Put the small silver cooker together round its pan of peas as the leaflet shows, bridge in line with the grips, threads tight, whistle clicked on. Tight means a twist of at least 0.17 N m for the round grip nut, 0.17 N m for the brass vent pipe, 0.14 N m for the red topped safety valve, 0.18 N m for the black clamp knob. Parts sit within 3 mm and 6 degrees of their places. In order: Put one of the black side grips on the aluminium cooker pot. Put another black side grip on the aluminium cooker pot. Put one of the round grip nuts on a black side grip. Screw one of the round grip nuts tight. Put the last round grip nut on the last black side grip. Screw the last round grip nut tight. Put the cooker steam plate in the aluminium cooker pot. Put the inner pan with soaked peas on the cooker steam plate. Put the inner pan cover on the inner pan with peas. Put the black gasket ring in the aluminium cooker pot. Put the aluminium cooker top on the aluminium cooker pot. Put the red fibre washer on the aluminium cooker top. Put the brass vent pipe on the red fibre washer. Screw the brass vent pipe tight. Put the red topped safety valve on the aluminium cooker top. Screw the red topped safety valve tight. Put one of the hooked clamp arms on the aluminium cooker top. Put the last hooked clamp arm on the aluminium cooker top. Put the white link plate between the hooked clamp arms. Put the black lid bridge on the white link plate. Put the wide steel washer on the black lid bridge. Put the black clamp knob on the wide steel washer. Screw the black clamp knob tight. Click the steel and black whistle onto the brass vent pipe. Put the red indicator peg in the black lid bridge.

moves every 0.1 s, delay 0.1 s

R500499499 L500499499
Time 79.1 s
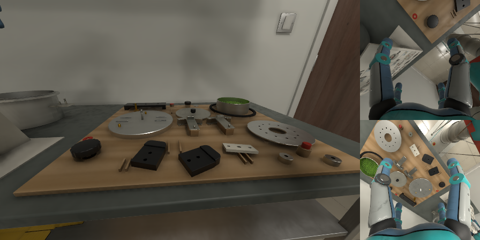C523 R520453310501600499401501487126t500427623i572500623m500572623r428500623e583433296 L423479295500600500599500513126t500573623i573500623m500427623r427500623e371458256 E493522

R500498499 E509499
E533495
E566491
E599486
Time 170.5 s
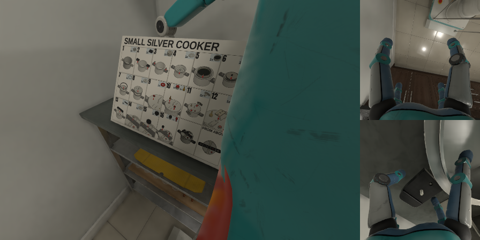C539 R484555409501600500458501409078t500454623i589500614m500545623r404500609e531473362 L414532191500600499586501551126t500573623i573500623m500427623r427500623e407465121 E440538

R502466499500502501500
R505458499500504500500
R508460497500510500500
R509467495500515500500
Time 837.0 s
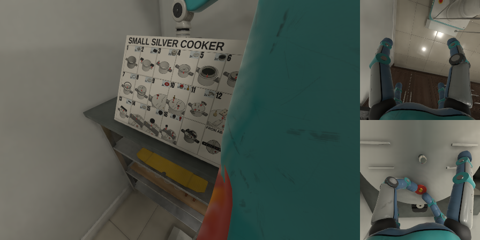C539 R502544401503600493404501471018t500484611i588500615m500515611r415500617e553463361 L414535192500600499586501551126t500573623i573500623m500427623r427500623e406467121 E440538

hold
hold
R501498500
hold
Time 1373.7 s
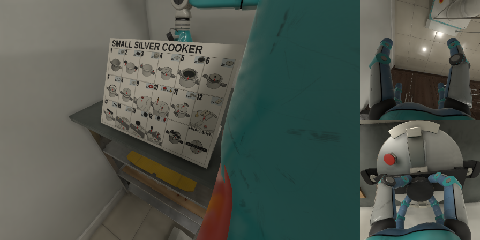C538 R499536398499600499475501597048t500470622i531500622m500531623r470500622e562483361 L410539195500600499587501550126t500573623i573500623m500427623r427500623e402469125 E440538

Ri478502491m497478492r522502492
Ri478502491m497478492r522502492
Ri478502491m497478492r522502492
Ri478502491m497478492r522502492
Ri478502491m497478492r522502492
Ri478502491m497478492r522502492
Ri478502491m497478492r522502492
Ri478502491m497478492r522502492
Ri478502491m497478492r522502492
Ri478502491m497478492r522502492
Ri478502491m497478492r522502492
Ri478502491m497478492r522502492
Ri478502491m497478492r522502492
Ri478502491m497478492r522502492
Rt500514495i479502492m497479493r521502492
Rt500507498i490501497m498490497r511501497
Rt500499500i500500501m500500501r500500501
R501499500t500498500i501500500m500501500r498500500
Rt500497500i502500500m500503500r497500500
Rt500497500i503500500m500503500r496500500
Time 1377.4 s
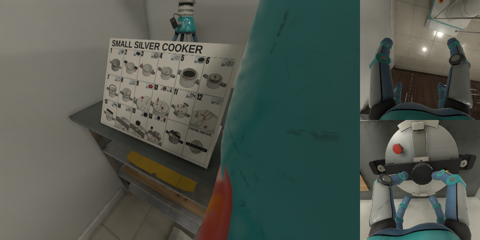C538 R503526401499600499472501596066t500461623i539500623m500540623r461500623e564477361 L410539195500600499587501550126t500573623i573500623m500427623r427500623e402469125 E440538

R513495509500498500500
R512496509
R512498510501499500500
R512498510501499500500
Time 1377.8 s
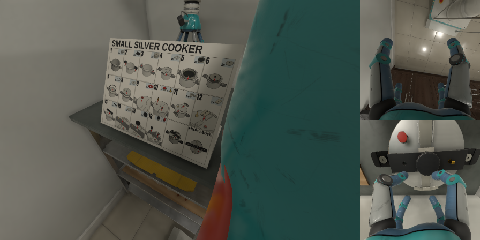C538 R508525405499600498470501595066t500461623i539500623m500540623r461500623e566475361 L410539195500600499587501550126t500573623i573500623m500427623r427500623e402469125 E440538

R512498510500498500500
R511498510
R510499510500499500500
R510498510500499500500
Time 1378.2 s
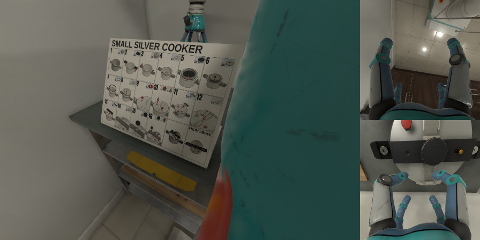C538 R513525410499600499468501595066t500461623i539500623m500540623r461500623e567474360 L410539195500600499587501550126t500573623i573500623m500427623r427500623e402469125 E440538

R510498508500499500500
R509498506500499500500
R507498505
R506499504500499500500
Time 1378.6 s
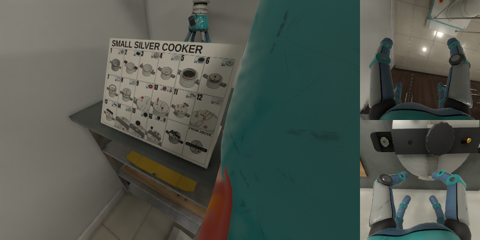C538 R517524413499600499466501594066t500461623i539500623m500540623r461500623e567474360 L410539195500600499587501550126t500573623i573500623m500427623r427500623e402469125 E440538

R503499502
hold
R501498500
hold
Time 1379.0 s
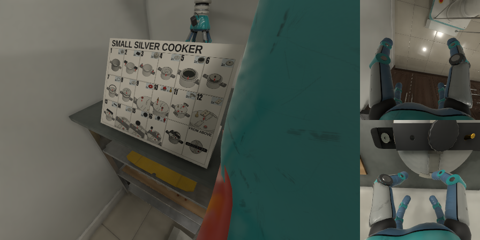C538 R519525414499600499465501594066t500461623i539500623m500540623r461500623e567474360 L410539195500600499587501550126t500573623i573500623m500427623r427500623e402469125 E440538

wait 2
B498500500
B494500500
R501498499 B487500500
B480500500
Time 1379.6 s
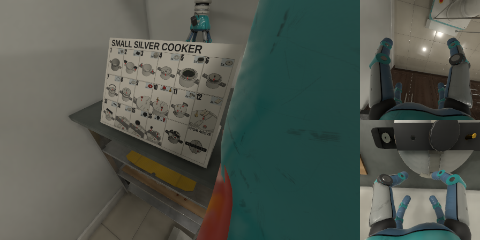C538 R519525414499600498465501594066t500461623i539500623m500540623r461500623e568474360 L411539195500600499587501550126t500573623i573500623m500427623r427500623e403469124 E440538

B473501497
B466501495
B460501496
B454501496
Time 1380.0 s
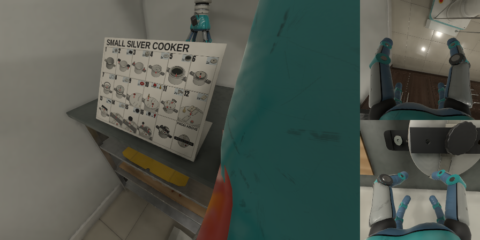C538 R526528412499600498465501594066t500461623i539500623m500540623r461500623e577478357 L419543192500600499586501550126t500573623i573500623m500427623r427500623e414473121 E440538

B448502497
B443502498
B439502499
L501499499 B435501501
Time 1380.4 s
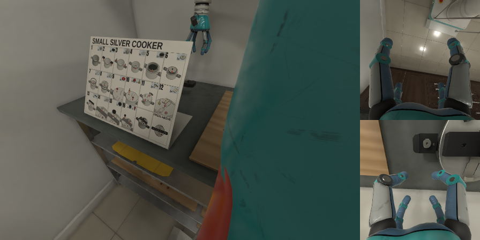C538 R530523411499600498466501594066t500461623i539500623m500540623r461500623e582473354 L421538192500600499587501550126t500573623i573500623m500427623r427500623e416468120 E440538

B433501502
B430501502
B428501503
B428501504
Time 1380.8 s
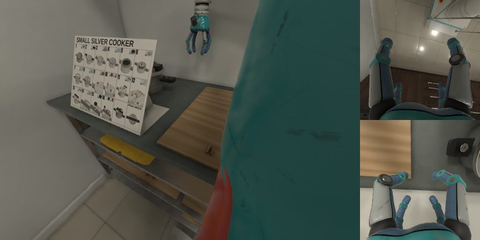C538 R523520410499600498465501594066t500461623i539500623m500540623r461500623e572469355 L416534190500600499586501550126t500573623i573500623m500427623r427500623e408465120 E440538

B428501505
B428500506
B430500507
B433500505
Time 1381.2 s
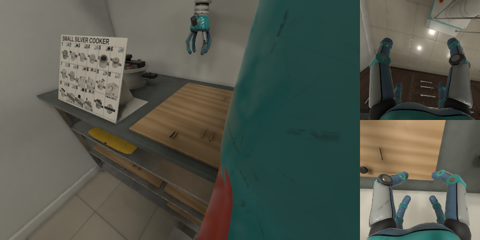C538 R525520412499600498465501594066t500461623i539500623m500540623r461500623e574469358 L418534192500600499586501551126t500573623i573500623m500427623r427500623e411464122 E440538

B435500505
B438500504
B442500504
B447500504
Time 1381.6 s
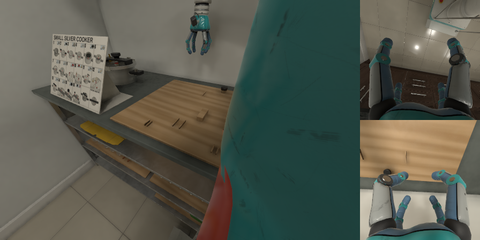C538 R525523412499600499465501594066t500461623i539500623m500540623r461500623e574472358 L418538191500600499586501551126t500573623i573500623m500427623r427500623e411468121 E440538

B453500503
B459500503
B465500504
B471500504
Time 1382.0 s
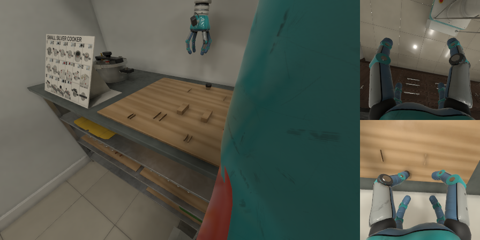C538 R524524412499600499465501594066t500461623i539500623m500540623r461500623e572474358 L417539192499600499586501550126t500573623i573500623m500427623r427500623e409469122 E440538

B478500503
B485500503
B492500502
hold
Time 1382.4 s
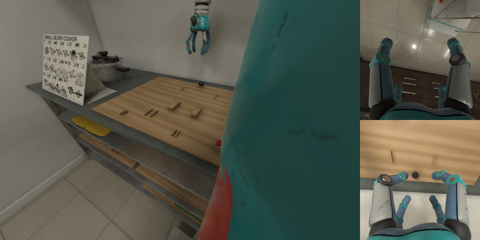C538 R521522412499600499465501594066t500461623i539500623m500540623r461500623e569471358 L413536193499600499586501550126t500573623i573500623m500427623r427500623e405467123 E440538

hold
hold
hold
hold
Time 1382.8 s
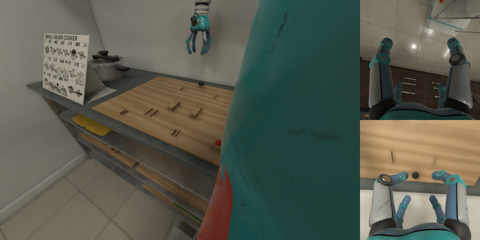C538 R518522411499600499465501593066t500461623i539500623m500540623r461500623e568472357 L412537191500600499586501551126t500573623i573500623m500427623r427500623e405467120 E440538

hold
R500499500 L500499500
hold
hold
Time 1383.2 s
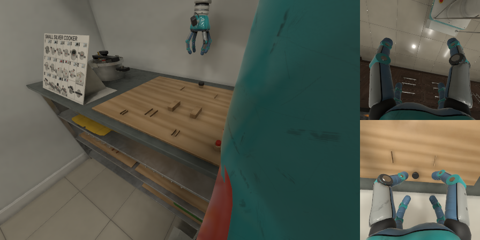C538 R518522411499600498465501594066t500461623i539500623m500540623r461500623e567472357 L412537191500600499586501551126t500573623i573500623m500427623r427500623e404467120 E440538

hold
hold
hold
R504506502t500505500i495500500m500495500r505500500
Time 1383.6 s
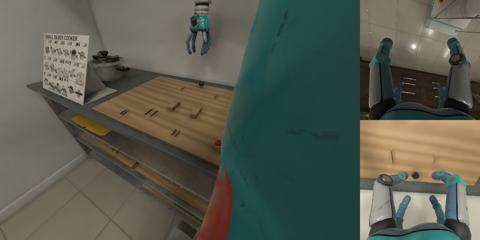C538 R518522411499600499465501594066t500461623i539500623m500540623r461500623e567472357 L412537191500600499586501551126t500573623i573500623m500427623r427500623e404467121 E440538

R507516506
R511526509t500505500m500495500
R514531510t500502500i499500500m500498500r501500500
R515535510t500506498i492500498m500492498r508500498
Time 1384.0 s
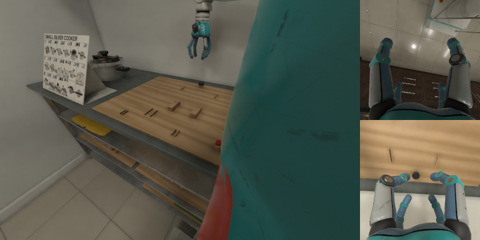C538 R521529413499600498465501594057t500465623i535500623m500536623r465500623e567475357 L412537191500600499586501551126t500573623i573500623m500427623r427500623e404467121 E440538

R515538510t500502500i498500500m500498500r502500500
R512539509t500506499i493500499m500493499r507500499
R508538507t500498501i501500501m500501501r499500501
R505530504
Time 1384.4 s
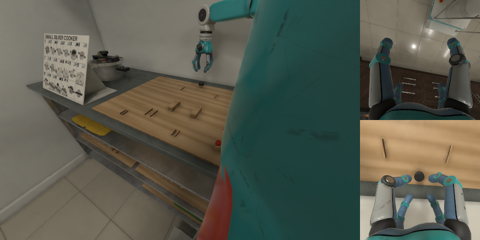C538 R527546418499600498465501594049t500469623i531500622m500531622r469500622e565484356 L412537191500600499586501551126t500573623i573500623m500427623r427500623e404467121 E440538

R503520502m500503501
R502510500t500499500
Ri501500500r499500500
hold
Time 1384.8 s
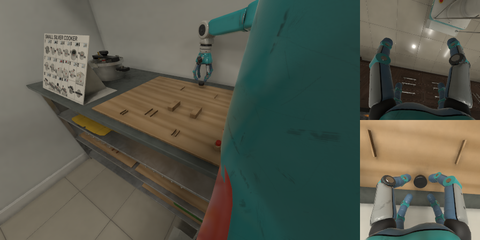C538 R528557419499600498465501593052t500467623i532500623m500532623r468500623e563489356 L412537191500600499586501551126t500573623i573500623m500427623r427500623e404467120 E440538

hold
hold
R500500500t500502499i497500499m500496499r503500499
R500501501t500507498i490500497m500490497r510500497
R500503501t500502499i497500499m500496499r503500499
